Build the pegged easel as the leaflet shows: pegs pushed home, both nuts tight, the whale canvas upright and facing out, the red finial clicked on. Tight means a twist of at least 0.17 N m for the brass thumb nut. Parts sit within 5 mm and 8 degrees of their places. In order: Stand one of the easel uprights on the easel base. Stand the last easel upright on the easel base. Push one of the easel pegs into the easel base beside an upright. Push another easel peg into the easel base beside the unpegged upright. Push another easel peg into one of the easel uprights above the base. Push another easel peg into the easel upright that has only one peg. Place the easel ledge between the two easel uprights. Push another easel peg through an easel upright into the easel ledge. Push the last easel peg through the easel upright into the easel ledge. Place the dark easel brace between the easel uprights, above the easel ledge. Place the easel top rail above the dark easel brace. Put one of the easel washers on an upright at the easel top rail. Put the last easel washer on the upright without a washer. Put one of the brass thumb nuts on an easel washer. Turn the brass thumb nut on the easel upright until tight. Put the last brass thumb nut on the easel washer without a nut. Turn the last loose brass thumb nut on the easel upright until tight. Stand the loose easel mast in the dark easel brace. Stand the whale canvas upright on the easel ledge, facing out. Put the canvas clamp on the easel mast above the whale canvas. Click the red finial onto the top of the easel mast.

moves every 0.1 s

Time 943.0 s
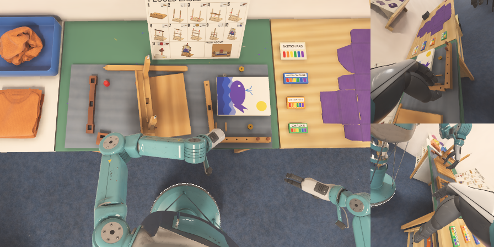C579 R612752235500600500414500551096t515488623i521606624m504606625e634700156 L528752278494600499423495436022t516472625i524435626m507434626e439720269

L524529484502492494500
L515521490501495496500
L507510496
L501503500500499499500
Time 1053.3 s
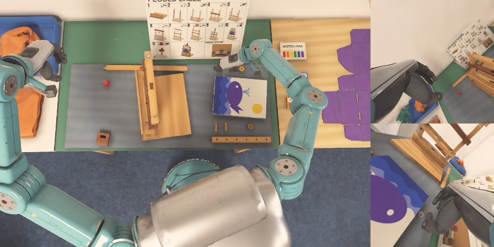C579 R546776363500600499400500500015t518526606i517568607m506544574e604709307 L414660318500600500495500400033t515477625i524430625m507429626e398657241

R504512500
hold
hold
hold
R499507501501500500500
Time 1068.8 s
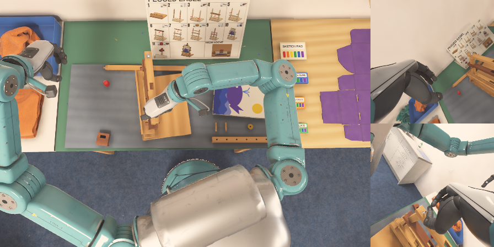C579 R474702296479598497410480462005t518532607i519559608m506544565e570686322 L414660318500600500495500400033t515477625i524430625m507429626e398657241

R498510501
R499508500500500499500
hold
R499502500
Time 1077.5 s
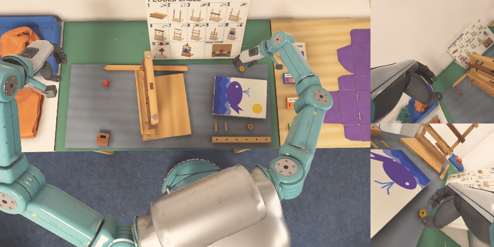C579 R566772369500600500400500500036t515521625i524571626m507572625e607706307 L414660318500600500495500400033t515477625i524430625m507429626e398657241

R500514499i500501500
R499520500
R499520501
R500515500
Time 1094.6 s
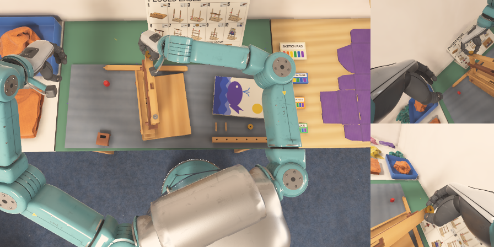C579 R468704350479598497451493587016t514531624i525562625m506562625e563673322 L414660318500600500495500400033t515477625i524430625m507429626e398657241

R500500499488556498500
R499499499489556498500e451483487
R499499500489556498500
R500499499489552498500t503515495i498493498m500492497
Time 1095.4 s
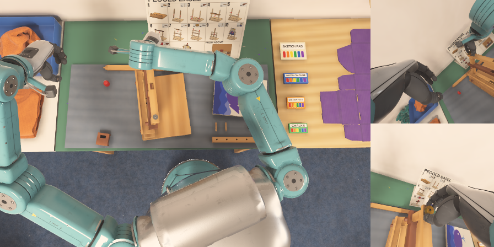C579 R467704350480598497530509595020t514529624i525564625m506564625e539667315 L414660318500600500495500400033t515477625i524430625m507429626e398657241

R501500500511446502500t500498500i500502500m500502500
R501500500511444502500t500495500i500505500m500505500
R500501500511443502500i500505500m500505500e547514511
R500501500512444502500
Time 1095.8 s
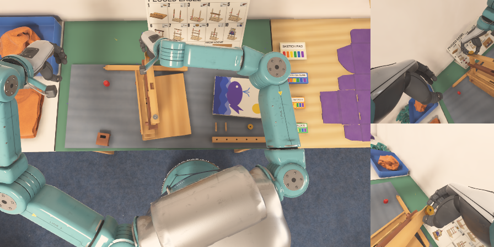C579 R468704350480598497453493588029t514524624i524569625m506569625e559671321 L414660318500600500495500400033t515477625i524430625m507429626e398657241

R501500500511448503500m501502500
R501500500510451503500i499501500
R500500501509453502500t501500500
R499500502509454502500
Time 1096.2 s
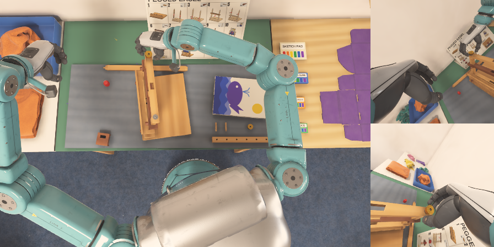C579 R468704350480598497408482535031t515524624i524570625m507570625e567677322 L414660318500600500495500400033t515477625i524430625m507429626e398657241

R499499502509455502500
R500500501510454502500
R500500501510454502500t500502500i500499500m500498500
R499500500508466502500t500507500i500493500m500492500
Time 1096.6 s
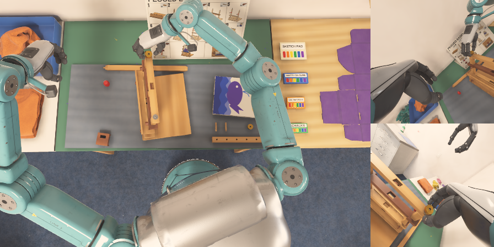C579 R468704351479598497407479471029t515525624i523569625m507569625e556681321 L414660318500600500495500400033t515477625i524430625m507429626e398657241

R499500499504481501500t500506500i500494500m500495500
R500500499502493500500t500506499i500498500m500498499
R501500500t501513496i499495498m499495497
Rt502521493i499491497m499491496
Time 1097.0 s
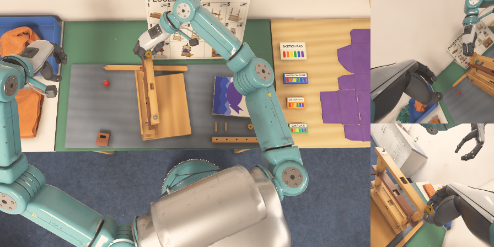C579 R468704350478598497410479461018t515531623i523565625m506564624e550680320 L414660318500600500495500400033t515477625i524430625m507429626e398657241

Rt502520493i499489497
Ri499489497
R500499500500502500500t502519494i498488497m500492498
R500500501497518499500e523503505
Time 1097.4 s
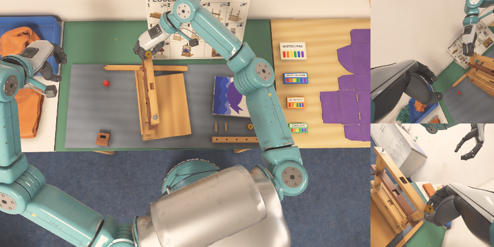C579 R467704350479598498409479465016t515532623i524565625m506562624e550680320 L414660318500600500495500400033t515477625i524430625m507429626e398657241

R500500500492536498500t502520493i498488496m500492497
R501500499490545499500
R501500499490545499500
R500500499490545499500
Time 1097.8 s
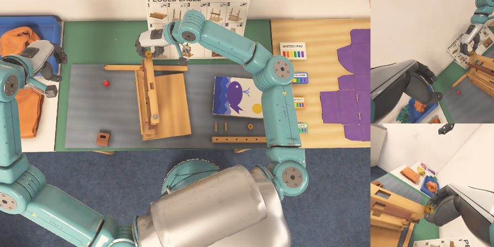C579 R468704350480598498405481527016t514532624i524564625m506562624e565679322 L414660318500600500495500400033t515477625i524430625m507429626e398657241

R499500499490545499500
R499500499490545500500
R500500499490548499500
R499500499489552498500
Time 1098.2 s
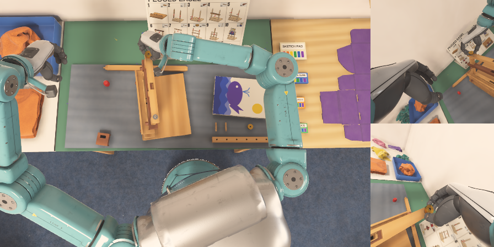C579 R468704350480598497443490582016t514532624i524564625m506562624e565673322 L414660318500600500495500400033t515477625i524430625m507429626e398657241

R498499500488555498500
R499499500488556498500e454486490
R499500500488556498500
R499500499488556498500t505519493
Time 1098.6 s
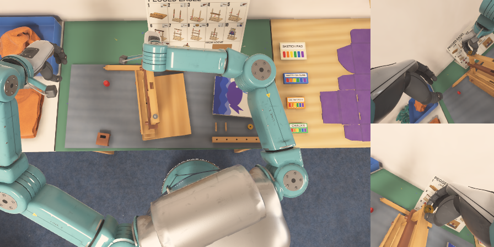C579 R467704350479598497518507598016t514532623i524564625m506562624e548668318 L414660318500600500495500400033t515477625i524430625m507429626e398657241

R499499499491545498500t502509498i499495499m500496499e454493480
R500500499495526498500t500499500i500501500m500501500
R501500500500497500500
R501500500506467501500t500499500i500502500m500502500
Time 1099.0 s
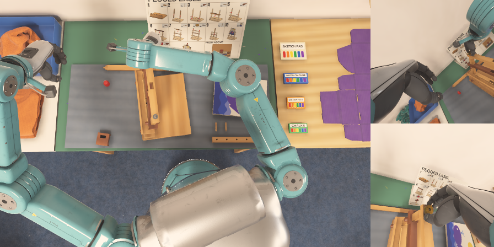C579 R467704350479598497538511592019t514530624i524566625m506563624e537666314 L414660318500600500495500400033t515477625i524430625m507429626e398657241

R501501500510450501500t500499500i500502500m500502500e550504519
R501501500512445502500t500497500i500503500m500504500
R501500499512444502500t500497500m500504500
R501501500511443502500i500501500
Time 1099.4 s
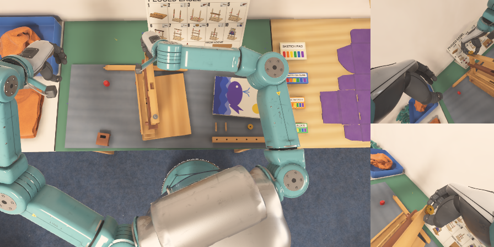C579 R468704350480598498462494592026t514527624i524568625m506567624e557670321 L414660318500600500495500400033t515477625i524430625m507429626e398657241

R500500501511446502500t501497500m500502500e535514505
R500500501510450502500i500501500
R500500501510453502500m500501500
R500500501509454502500
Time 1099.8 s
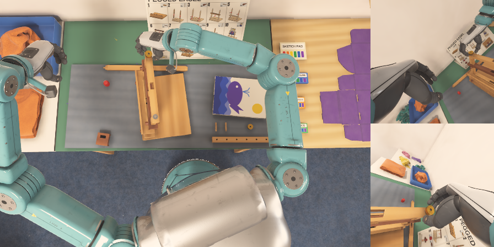C579 R468704350480598498415484550029t515525624i524569625m506569624e567676322 L414660318500600500495500400033t515477625i524430625m507429626e398657241

R500500502509455502500
R500500501509454502500m500501501
R499500501510452502500
R499500500509459502500t501504500i500496500m500496500
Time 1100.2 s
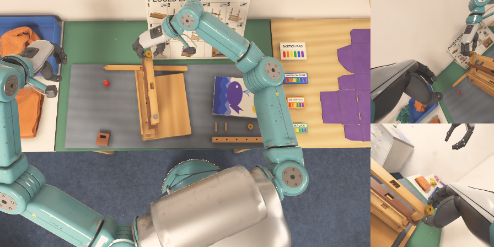C579 R468704351479598497405479477030t515525624i524569625m506570625e558681321 L414660318500600500495500400033t515477625i524430625m507429626e398657241

R499500499506474501500t501510500i500490500m500490500
R500500500501497500500t501504500i499499500m500498500
R500499500496523499500t500499500i499500500m500499500
R501500500492541498500t500504499i499497499m500497499e543501507
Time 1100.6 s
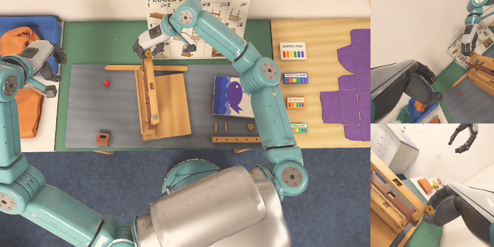C579 R468704351479598498403479485022t515528624i523566625m506565625e555681321 L414660318500600500495500400033t515477625i524430625m507429626e398657241

R501500499490546499500t501513496i499491498m500492497
R500500499490545499500t502522493i499487497m500489496
R500500499490545499500t503522493m500490496
R500500499490545499500
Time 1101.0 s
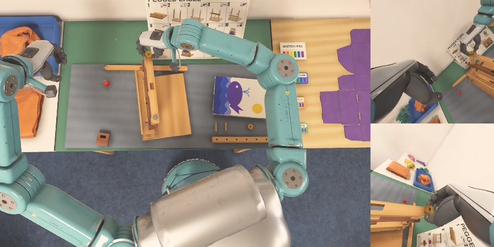C579 R468704350480598497415484550016t514531624i524563625m507561624e567676322 L414660318500600500495500400033t515477625i524430625m507429626e398657241

R500500499490546499500i498488496
R499500499489550499500t505521493
R498499499489554499500
R498499500488556498500
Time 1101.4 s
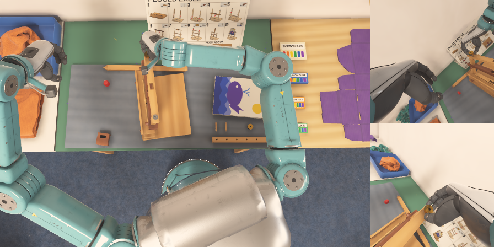C579 R468704350479598497469496595015t514531624i525563625m507561624e560670321 L414660318500600500495500400033t515477625i524430625m507429626e398657241

R499500500488556498500
R499500500488556497500
R499499499489552497500t503515495i498491497m499495498
R499499498492535498500t501504499i499498500m500499500
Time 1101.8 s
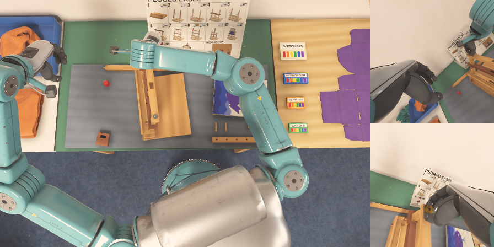C579 R467704350479598497542512590016t514531624i525563625m506561624e539667315 L414660318500600500495500400033t515477625i524430625m507429626e398657241

R500500499497512499500t500499500i500501500m500501500
R501500500504482500500t500499500i500501500m501501500e519499508
R501501500509458501500t500499500i500502500m500502500
R502501500511446502500t500498500i500502500m500503500e554507520
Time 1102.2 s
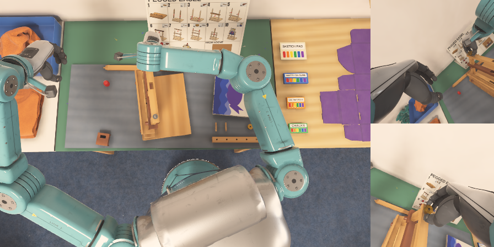C579 R467704350480598497510505599021t514529624i525566626m507563625e544667317 L414660318500600500495500400033t515477625i524430625m507429626e398657241

R501501500511444502500t500495500i500505500m500507500
R501500500511444502500t501494500m500507500
R500499500511445502500t501496500m500505500e540514506
R501500500511448502500t501499500i499501499
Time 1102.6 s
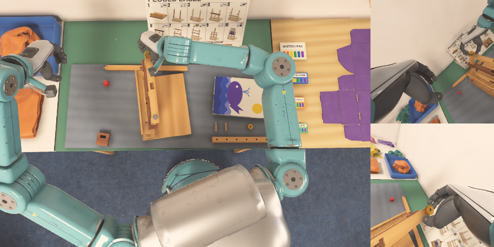C579 R468704350480598498437489577031t515523624i525570626m507570625e563672322 L414660318500600500495500400033t515477625i524430625m507429626e398657241

R500500501510452503500
R500502502509454502500i499500500
R500500503509455502500
R500500501509455502500
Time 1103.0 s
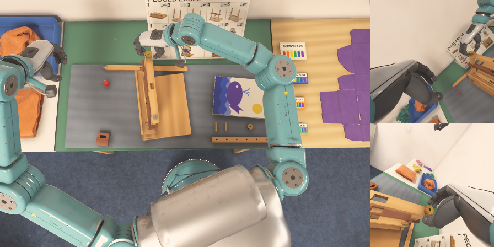C579 R468704350480598498406481528031t515524624i524570625m507570625e566678322 L414660319500600500495500400033t515477625i524430625m507429626e398657241

R499500500510453502500
R499500501510454501500t500502500i500498500m500499500
R499500500507466501500t500507500i500492500m500493501
R499500499504481501500t500505500i500494500m500494501
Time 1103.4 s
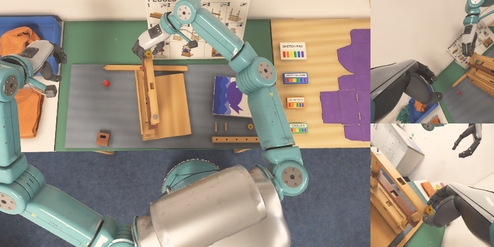C579 R467704350479598497409479464024t515528624i524566626m507567625e552680320 L414660318500600500495500400033t515477625i524430625m507429626e398657241

Rt500506499i500497499m500498499
Rt501513496i499494498m499495497
Rt502519494i499491497m499493496
Rt501513496i499493498m500494498
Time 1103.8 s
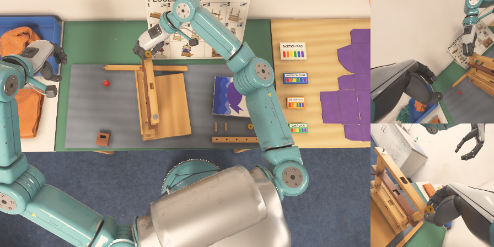C579 R468704350479598497410479461017t515532623i524564625m506564624e550679320 L414660318500600500495500400033t515477625i524430625m507429626e398657241

Ri499492498
R501500500500503500500
R501500501496519499500t501513497
R501500500492537498500e540503508
